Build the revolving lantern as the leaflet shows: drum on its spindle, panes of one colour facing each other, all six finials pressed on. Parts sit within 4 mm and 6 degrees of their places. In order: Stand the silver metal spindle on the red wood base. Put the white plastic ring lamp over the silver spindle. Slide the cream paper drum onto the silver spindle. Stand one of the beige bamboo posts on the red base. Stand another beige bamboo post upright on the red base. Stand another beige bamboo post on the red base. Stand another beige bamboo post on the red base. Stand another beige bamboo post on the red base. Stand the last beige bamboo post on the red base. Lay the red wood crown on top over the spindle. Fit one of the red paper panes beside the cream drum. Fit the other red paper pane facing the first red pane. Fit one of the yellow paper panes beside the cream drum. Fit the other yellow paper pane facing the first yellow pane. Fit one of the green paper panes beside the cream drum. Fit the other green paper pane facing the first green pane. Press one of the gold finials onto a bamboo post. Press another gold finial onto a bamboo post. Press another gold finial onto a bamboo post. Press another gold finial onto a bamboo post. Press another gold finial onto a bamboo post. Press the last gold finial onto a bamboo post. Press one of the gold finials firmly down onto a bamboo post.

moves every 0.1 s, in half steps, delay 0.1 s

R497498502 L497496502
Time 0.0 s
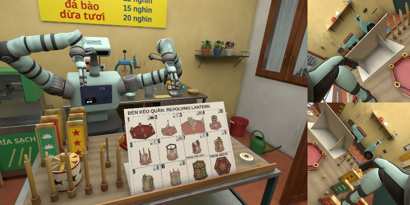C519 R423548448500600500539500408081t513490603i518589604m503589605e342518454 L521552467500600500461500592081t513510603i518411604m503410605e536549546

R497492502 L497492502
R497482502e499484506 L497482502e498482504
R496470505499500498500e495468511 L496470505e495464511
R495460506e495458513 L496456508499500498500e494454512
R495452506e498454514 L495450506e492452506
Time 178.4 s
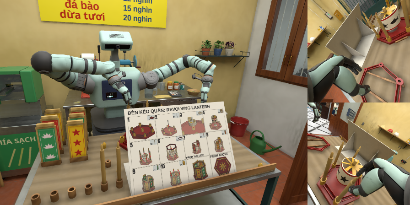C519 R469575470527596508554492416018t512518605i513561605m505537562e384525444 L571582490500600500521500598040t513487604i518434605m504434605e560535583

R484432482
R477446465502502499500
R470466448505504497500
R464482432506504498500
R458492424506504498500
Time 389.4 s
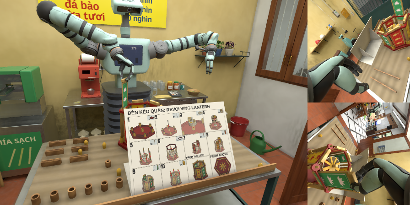C519 R468546460495588454599498485007t512526604i517546605m504545605e381476474 L578541509500600500512500599029t512481604i517440606m503440605e581498604

R497508500
R496508501
R496508501
R498508501
R498508501
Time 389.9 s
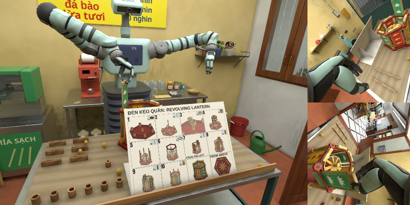C519 R468549460495588454599498485007t512526604i517546605m504545605e381478473 L578541508500600500512500599029t512481604i517440606m503440605e581498604

R498510501
R497510502
R497508502
R496508501
R496510501
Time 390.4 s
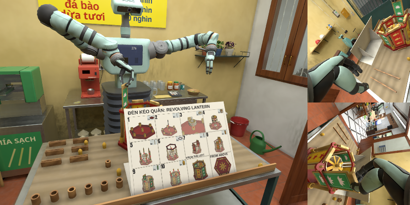C519 R468552459495588454599498485007t512526604i517546605m504545605e382480472 L578541508500600500512500599029t512481604i517440606m503440605e581498604

R497510502
R497508502
R497508502
R497510502
R498510501
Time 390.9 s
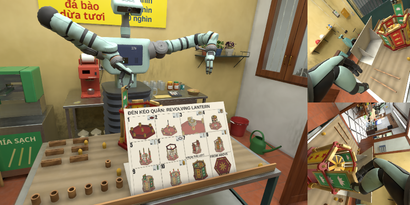C519 R468556460495588454599498485007t512526604i517546605m504545605e383482470 L578541508500600500512500599029t512481604i517440606m503440605e581498604

R498508501
R498508501
R497508502t502511498m500495498
R496508501
R497508500
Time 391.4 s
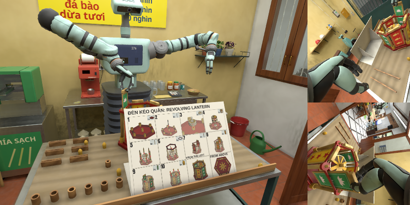C519 R468559459495589454599498485007t513525605i517546605m504545605e384484469 L578541508500600500512500599029t512481604i517440606m503440605e581498604

R498508501
R497508502
R497508502
R498508501
R498508501
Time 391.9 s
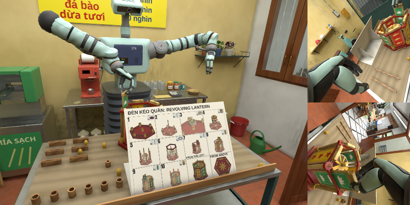C519 R468562459495589454599498485007t513526605i517546606m504545605e384486468 L578541508500600500512500599029t512481604i517440606m503440605e581498604

R497508502
R497508502
R497508502
R496508501
R496508501
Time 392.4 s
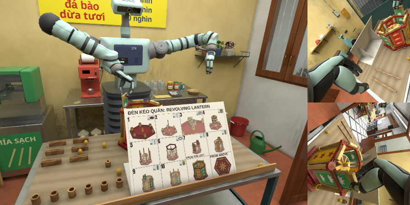C519 R468565460495588454599498485007t513526605i517546606m504545605e385488467 L578541508500600500512500599029t512481604i517440606m503440605e581498604

R497508502
R498508501
R498506501t500511496
R498506501
R498504501
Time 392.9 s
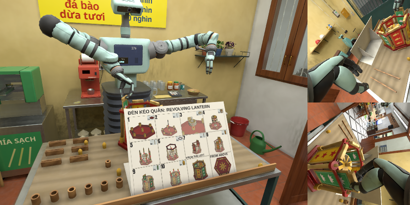C519 R468567459495589454599498485007t513526605i517546606m504545605e386491467 L578541508500600500512500599029t512481604i517440606m503440605e581498604

hold
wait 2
R497498502
R498500504
R498500504500500503500
R498500504
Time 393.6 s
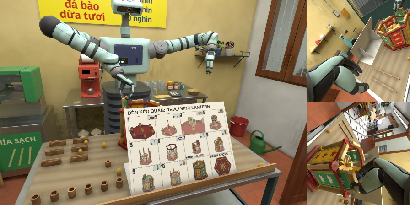C519 R468568460494588454599499485007t513526605i517546605m504545605e387491466 L578541509500600500512500599029t512481604i517440606m503440605e581498604

R497502502e507496500
R498506501500498500500
R498506501
R497506502e497518495
R498506501e488536494
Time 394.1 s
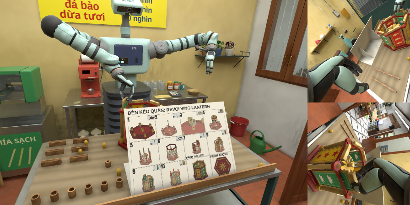C519 R469570460494588454599500486007t513526604i517546606m504545605e387492466 L578541509500600500512500599029t512481604i517440606m503440605e581497604

R498506501e480552492
R497506502e477562495
R497504500e476564497
R496506501500500500500e480554499
R496502501
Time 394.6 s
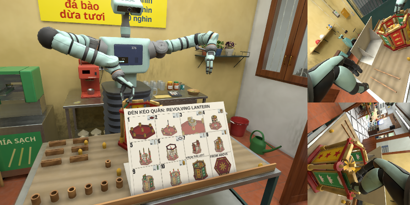C519 R469572460493588454599500486007t513526604i517546606m504545605e381507464 L578541508500600500512500599029t512481604i517440606m503440605e581497604

R496502501
hold
hold
hold
R496498501
R496500501e496516501
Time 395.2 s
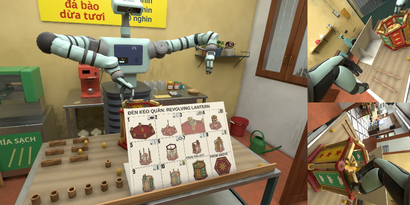C519 R468573460493588454599500486007t513526604i517546606m504545605e381508465 L578541509500600500512500599029t512481604i517440606m503440605e581497604

R496502501e491526501 L497498502e502508499
R496502501 L497500502
R496506501e500512500 L497504502e502514499
R498502501e500508500 L498502501e502512499
R498504501e502510499 L498506501e502514499
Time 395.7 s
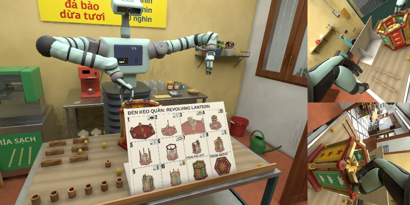C519 R468574459493588454599500486007t513526604i517546606m504545605e380512465 L578542509500600500512500599029t512481604i517440606m503440605e581499604

R498506501 L497506502
R498504501e500508500 L497504502e502512499
R497502502e500506500 L497502502e502512499
R497504502 L497502502
R497498502 L497496502
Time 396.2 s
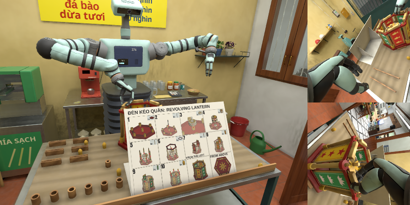C519 R468576459493588454599500486007t513526604i517546605m504545605e380514465 L578544509500600500512500599029t512481604i517440606m503440605e581502604

hold
hold
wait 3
Rt500505499i500497499m500498499
Rt500499500i500501500m500501500
hold
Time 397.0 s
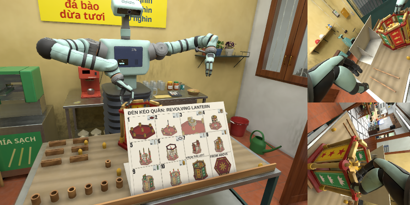C519 R468576460493588454599500486008t513525605i517546606m504545605e380514465 L578544509500600500512500599029t512481604i517440606m503440605e581502604

Rt500499500i500502500m500502500
Rt500498500i500502500m500502500
Rt500497500i500504500m500504500
Rt500496500
Rt500499500i500506500m500506500
Rt500502500
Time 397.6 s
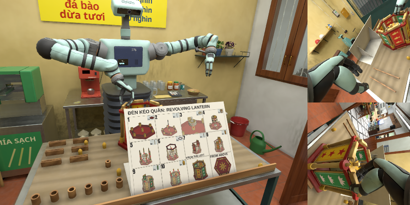C519 R468576460493588454599500486017t512521605i517551606m504550605e380514465 L578544509500600500512500599029t512481604i517440606m503440605e581502604

Rt500504500i500502500m500503500
Rt500498500i500506500m500506500
Rm500506500
hold
hold
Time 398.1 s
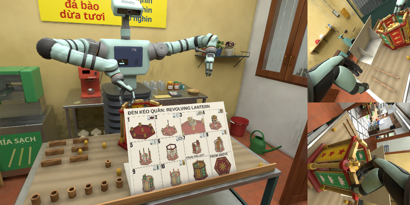C519 R468576460493588454599500486025t512520605i517558606m504558605e380514465 L578544509500600500512500599029t512481604i517440606m503440605e581502604

hold
Rt501501500i500499500m499499500
R498490501t501498500i500501500m499501500
R499480498t501500500i501500500m500499500e503480500
R497468500t500496500i500504500m500504500e504462502
R497460502t499500500i500501500m500501500e502452503
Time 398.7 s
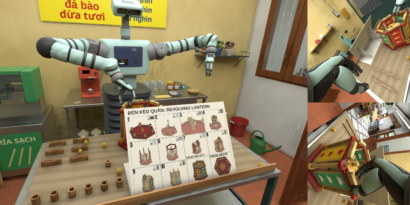C519 R468574459493588454599500486028t513519605i518560606m503559605e380509465 L578544508500600500512500599029t512481604i517440606m503440605e581502604

R494454499502502499500t500495500i500505500m500505500
R491450494503504498500t500499500i500501500m500502500
R486458490507508495500t500495500i500505500m500505500
R480472485511512492500t500499500i500501500m500502500
R476482480516516491500t500495500i500504500m500504500
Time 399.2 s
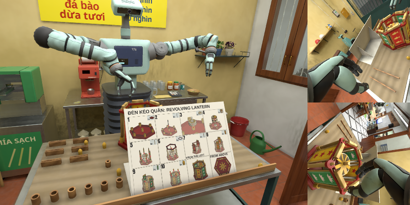C519 R466562457494591459598497480038t513514605i518565606m503565605e375501468 L578544509500600500512500599029t512481604i517440606m503440605e581501604

R472490478517518490500t500499500i500501500m500501500
R471492479516518488500t500495500i500505500m500504500
R469494478516518488500t500499500i500501500m500502500
R469496478517516490500t500495500i500505500m500505500
R472496478517518490500t500498500i500501500m500502500
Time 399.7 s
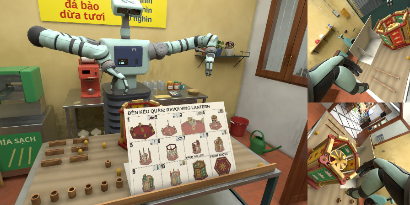C519 R459561451497597474593493465045t512511605i518568606m503569605e366502472 L578544508500600500512500599029t512481604i517440606m503440605e581501604

R472494478517518490500t500494500i500505500m500504500
R472494478517518490500t500497500i500500499m500501500
R472496478515518490500t500494500i500506500m500505500
R471496476515518490500t500498500i500502500m500501500
R471496476517518490500t500494500i500507500m500506500
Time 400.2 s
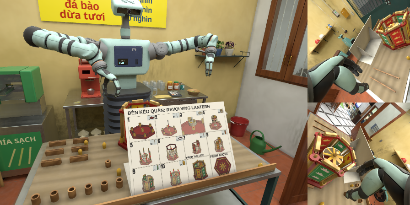C519 R452560445503599491585492448056t512505605i518573605m503574605e359502476 L578544508500600500512500599029t512481604i517440606m503440605e581501604

R471496476517518490500t500498500i500502500m500502500
R473496480515516490500t500494500i500505500m500506500
R478496483513514491500t500498500i500502500m500502500
R482496488510510493500t500496500i500504500m500504500
R484496492507508495500i500502500
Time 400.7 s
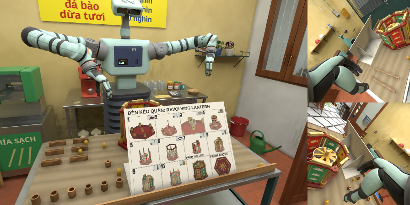C519 R446560439513599505575494434067t512499605i518579606m503579605e355503479 L578544508500600500512500599029t512481604i517440606m503440605e581501604

R489496495
R496498501502502499500
hold
hold
hold
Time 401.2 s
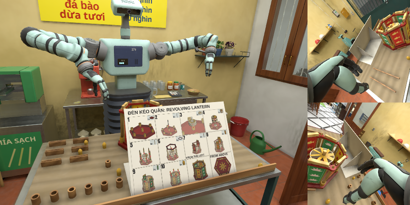C519 R445560438514599507573494432071t512498605i518581606m503581605e355503479 L578544508500600500512500599029t512481604i517440606m503440605e581501604

hold
R500496503
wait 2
R500498503
Ri500501500m500499500
Rt500498500i498503500m500486497
Rt501495499i497506499m501469485
Rt501493499i496507499m502460466
Rt501494499i497505499m502470464
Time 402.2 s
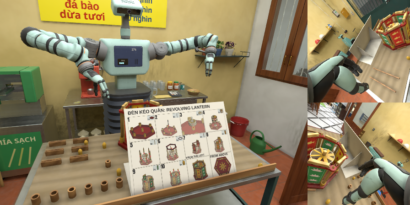C519 R445560439514599507573494432063t513493604i515587605m504550591e355503479 L578544508500600500512500599029t512481604i517440606m503440605e581501604

Rt500496499i498502499m501486475
hold
Rm500499495
Rm500500496
R500500503e502500499 L498502501e502508499
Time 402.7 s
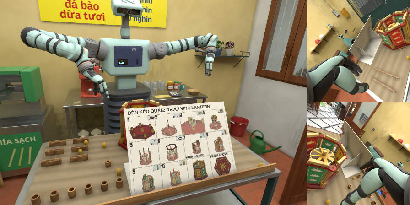C519 R445560439514599507573494432060t513490603i513589604m505536564e355503479 L578544508500600500512500599029t512481604i517440606m503440605e581501604

R498508504e500516500 L498512501e502518499
R498522504e497538500 L500524503e500530500
R498536501e499552498 L500536503e500538500
R498546501e499558496 L498544501e500542500
R498544501500500500500e499554496 L498542501e500540497
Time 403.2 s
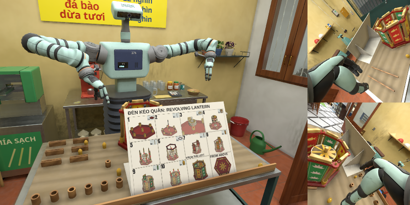C519 R445568439514599507573495432061t513490603i513589604m505537563e354513479 L578553508500600500512500599029t512481604i517440606m503440605e582509604

R498534501e500546497 L498534501e499534498
R498536501e500546497 L497534502e499534498
R500538503500500500500e499550496 L497538502e499536498
R500536503e499548496 L500536503e499534498
R498536501e498546497 L500534503e499530498
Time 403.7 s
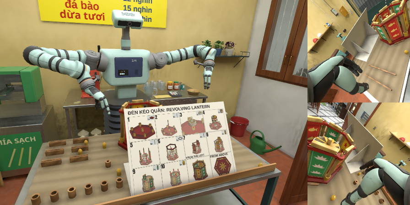C519 R445580439513599507573495432061t513490603i513589604m505537563e354526478 L578564508500600500512500599029t512481604i517440606m503440605e581519604

R498532501e498540497 L498532501e498526497
R498534501e498542497 L498534501e498524497
R497532502e498542497 L500532503e496522498
R498532501e498540497 L498532504e494520499
R500536503e499546496 L498534504e493518497
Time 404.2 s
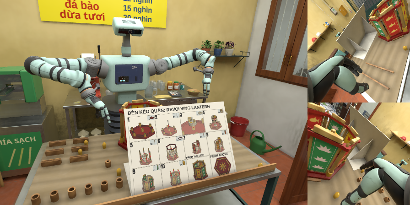C519 R445590438513599507573495432061t513490603i513589604m505537563e353538477 L578575508500600500512500599029t512481604i517440606m503440605e580525604

R498530504e498544497 L498532504e489512495
R497522502e496538498 L498520504e488504496
Re499528498 L498506504e489502498
hold
hold
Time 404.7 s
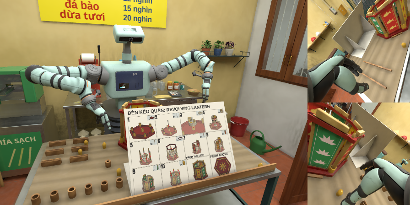C519 R445596438513599507573495432061t513490603i513589604m505537563e353546477 L577580508500600500512500599029t512481604i517440606m503440605e577526603

hold
hold
Rt500502501i500498501
R498506501
R498512501i500494502
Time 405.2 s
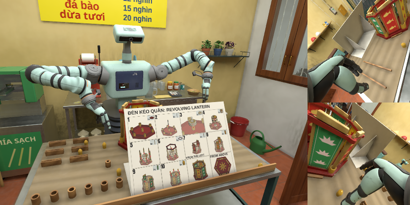C519 R445596439513599507573495432058t513491604i513587604m505537563e353546477 L578580508500600500512500599029t512481604i517440606m503440605e577526604

R498518504t500502501i500497501
R498526504t500504501i500494501m500500499
R498534501t500502501i500499500m501500500
R497540500t500507500i500494499m501500500
R496540501t500511500i500490500m500500501
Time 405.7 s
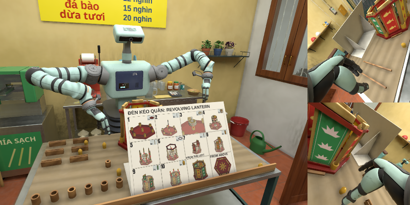C519 R445604439513599507574495432051t513495605i513581606m506537562e353550476 L577580509500600500512500599029t512481604i517440606m503440605e577526604

R497538502t500510500i500489500
R498532504t499510500i499488500m499500500
R498526504t499510500i499489500
R498520501497500500500t500510500i500496500
R498514501t500508500i500496500
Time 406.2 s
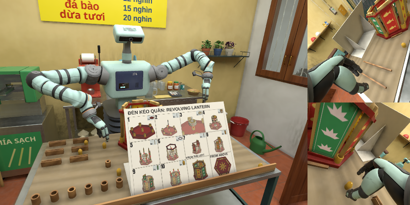C519 R444613439514599506573494432027t512511605i513565606m505536563e353555476 L577580508500600500512500599029t512481604i517440606m503440605e577526603

R498506501t500500499i500495499
Rt500499500i500497500
Rt500499500i500499500
Rt500505500i500497500m500500499
Rt501503500i500499500m501500500
R498502501t500503499i500497499
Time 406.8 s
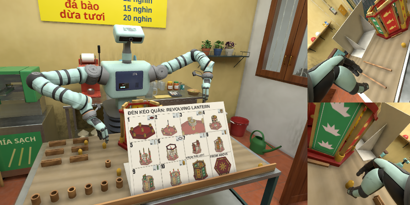C519 R444614439514599506573494432020t513516605i513561605m505536562e353555476 L577580508500600500512500599029t512481604i517440606m503440605e577526604

R500508500t500502500i500501500m500500501
R498510501i500501500
R497510502
R497510502
R498510501
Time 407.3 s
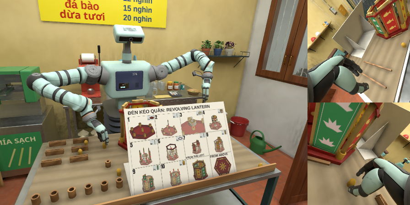C519 R444618439514599506574494432019t513517605i513561605m505536563e353557476 L577580508500600500512500599029t512481604i517440606m503440605e577526603

R497508500t500505499i500496499m500500499
R497508500501500502500t500501500i500499500
R498508501t500504499i500497499
R500508503t500499500i500500501
R500508503m500500501
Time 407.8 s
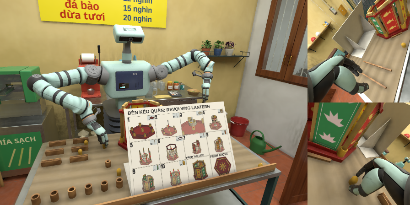C519 R444621438513599507574495432014t513521604i513559605m505536562e354558475 L578580508500600500512500599029t512481604i517440606m503440605e577526603

R501506502
hold
R500500503
hold
hold
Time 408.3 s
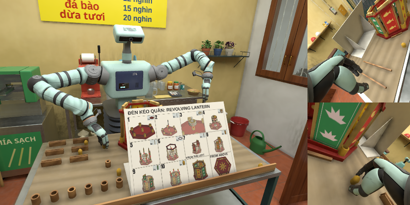C519 R444622439513599507574495432016t513519604i513560606m505536563e354559475 L577580508500600500512500599029t512481604i517440606m503440605e577526603

Rt500502500i500496499
Rt500508500i500490499
Rt500511500i500489500
Rt500503500i500497500m500500499
Rt500499500i500499500
Rt501502499i501495498
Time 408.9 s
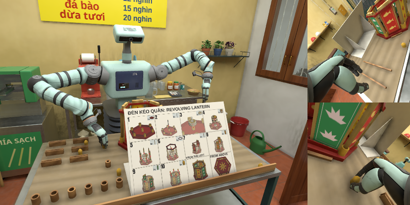C519 R444622439513599507574495432007t512524605i513552606m505536562e354559475 L577580508500600500512500599029t512481604i517440606m503440605e577526603

Rt501508498i501491497m500500498
Rt501510497i501491497m500500497
hold
Rm500500497
Rm500500497
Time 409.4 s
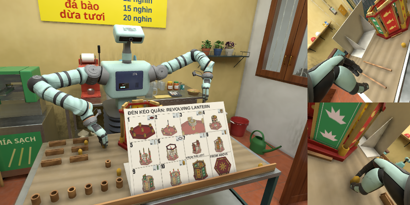C519 R444622439513599507574495432005t513526604i513550605m505537558e354559475 L577580508500600500512500599029t512481604i517440606m503440605e577526603

hold
hold
R498486501m500500497
R498474501
R501462502
R501450502m500501498
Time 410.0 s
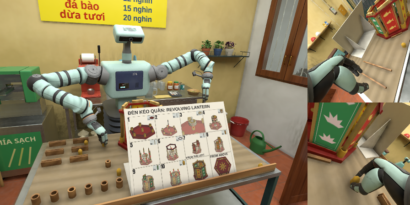C519 R444617438513599507574495432005t513526604i513550605m505537554e354557475 L577580508500600500512500599029t512481604i517440606m503440605e577526603

R502438506
R504430512
R504428517
R507426517
R506426515
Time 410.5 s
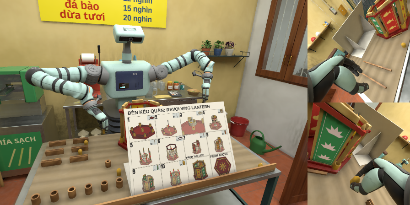C519 R446597442513599506573495432006t513526604i513550605m505538553e353548477 L577580508500600500512500599029t512481604i517440606m503440605e577526603

R506428515
R503426515
R503424515
R504426517
R504428517
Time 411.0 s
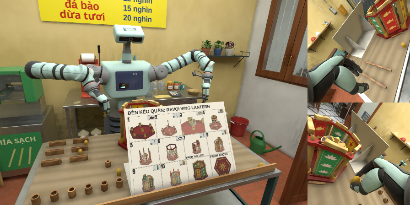C519 R447579445513599507573495432006t513526604i513550605m505538553e353540478 L577580508500600500512500599029t512481604i517440606m503440605e577526603

R509436520
R517448527
R529468538
R541484547
R544492552500498500500
